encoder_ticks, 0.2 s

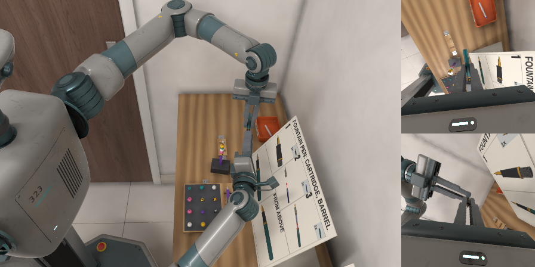R joints 41 -11 -51 78 90 -40 -163, 541 390 227, -3 100 0, 28 1 -96, 9. L joints 108 69 -105 108 -83 90 -50, 537 445 233, 0 0 -100, 100 3 0, 11. Torso joints 725. Base. Camera 513 -307 978, -13 66 -74, 98 20 1
2512,1929,1466,2935,3077,1598,189,9,3280,2829,855,3279,1099,3071,1485,11,725,0,0,2048

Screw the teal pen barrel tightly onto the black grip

2512,1928,1466,2934,3077,1598,188,0,3277,2829,855,3280,1098,3068,1485,0,725,0,0,2048
